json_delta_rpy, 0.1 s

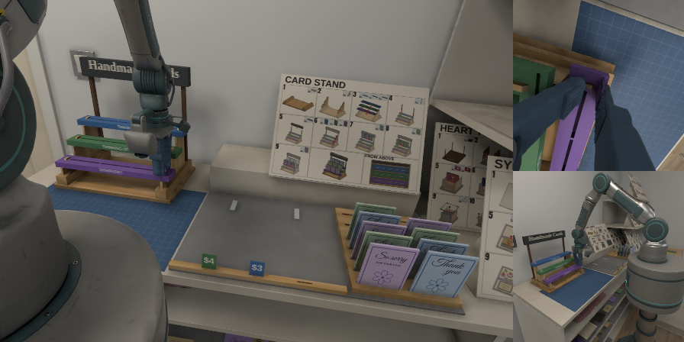R 551 -137 93, 0 0 -100, -93 36 0, 20. Base. Camera -216 -193 478, 86 -25 -45, -24 -97 8

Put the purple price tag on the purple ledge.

{"arm": {"position": {"x": -0.7, "y": 0.1, "z": 0.8}, "grip": 0.17}}
